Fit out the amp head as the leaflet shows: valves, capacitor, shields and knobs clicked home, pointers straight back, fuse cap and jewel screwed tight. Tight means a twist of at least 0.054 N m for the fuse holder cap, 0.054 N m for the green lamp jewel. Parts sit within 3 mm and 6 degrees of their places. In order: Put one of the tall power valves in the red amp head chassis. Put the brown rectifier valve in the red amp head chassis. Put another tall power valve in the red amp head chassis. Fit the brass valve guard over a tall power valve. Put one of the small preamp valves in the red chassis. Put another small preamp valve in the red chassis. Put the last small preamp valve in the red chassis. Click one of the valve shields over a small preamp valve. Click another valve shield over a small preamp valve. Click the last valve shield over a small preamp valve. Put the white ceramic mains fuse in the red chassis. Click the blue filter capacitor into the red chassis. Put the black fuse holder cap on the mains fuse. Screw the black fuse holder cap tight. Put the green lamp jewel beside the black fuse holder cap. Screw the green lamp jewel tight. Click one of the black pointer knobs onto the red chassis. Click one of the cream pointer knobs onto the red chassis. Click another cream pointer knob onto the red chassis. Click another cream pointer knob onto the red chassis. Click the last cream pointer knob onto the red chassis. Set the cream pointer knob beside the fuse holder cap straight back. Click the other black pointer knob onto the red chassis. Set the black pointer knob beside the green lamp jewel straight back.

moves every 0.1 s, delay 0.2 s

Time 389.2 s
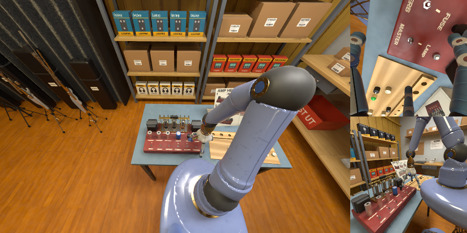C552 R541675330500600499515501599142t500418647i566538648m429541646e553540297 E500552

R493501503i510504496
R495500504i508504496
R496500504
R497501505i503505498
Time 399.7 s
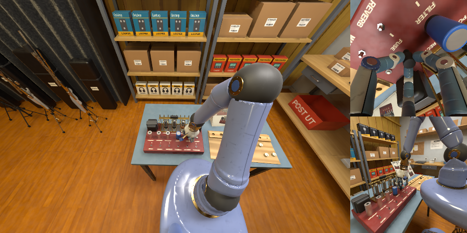C552 R523676345493598518479481596017t500484646i514508646m485508647e542541302 E500552

R499500500500512500500
R499500500500512500500
R499499500500513500500i489497495m510493494
R499499500500513500500t500509496i487497494m511491493
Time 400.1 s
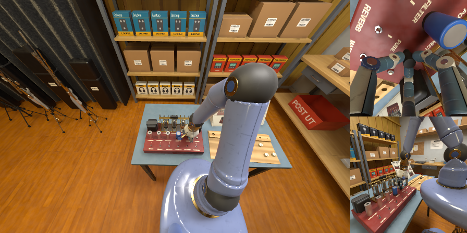C552 R523676345495598518490481598017t500484646i515507646m486509647e539541302 E500552

R499499500500513500500t500508496i488498495m509492494
R499499500500512500500t500509496i487497494m510491494
R499499500500509500500t500510495i485496493m512490493
R500499500500506500500m512490492
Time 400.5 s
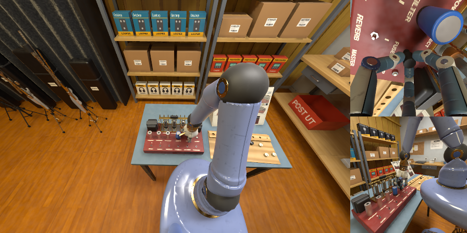C552 R523676345499598519508481598016t500484646i515507646m486509647e534540301 E500552

R500499500500504500500m512489492
R499499500501504500500
R499499500501505500500i484497493
R500500500500499500500
